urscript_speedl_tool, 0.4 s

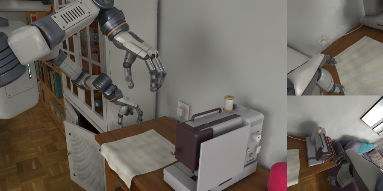R -2 164 585, 0 100 0, 98 0 -21, 47, tips 15 16 124, 21 78 126, 4 78 125, -12 79 122, -27 80 109. L -57 429 910, 3 100 -2, -84 2 -54, 73, tips 15 -3 125, 24 -90 125, 6 -91 126, -10 -40 66, -21 -39 60. Camera 512, 0 32 95, 100 0 0

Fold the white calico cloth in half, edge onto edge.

speedl(in_tool([0.000, 0.000, 0.000, 0.00, 0.00, 0.00]), a=5) # right
rq_move(130) # right
set_thumb([0.000, 0.000, 0.000]) # right
set_index([0.000, 0.000, 0.000]) # right
set_middle([0.000, 0.000, 0.000]) # right
set_ring([0.000, 0.000, 0.000]) # right
set_little([0.000, 0.000, 0.000]) # right
speedl(in_tool([-0.012, 0.012, 0.016, -0.01, -0.07, 0.02]), a=5) # left
rq_move(60) # left
set_thumb([0.000, 0.000, 0.000]) # left
set_index([-0.001, -0.004, 0.001]) # left
set_middle([0.000, 0.000, 0.000]) # left
set_ring([0.000, 0.000, 0.000]) # left
set_little([0.000, 0.000, 0.000]) # left
